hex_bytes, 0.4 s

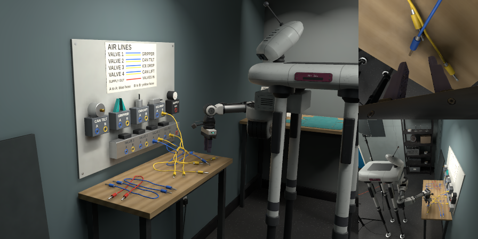R 159 541 1920, -4 100 -1, -32 0 95, 34. Base. Camera 1491, 0 19 98, 100 0 0

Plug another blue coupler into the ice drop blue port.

8907E19E28077B771BA3D800800800
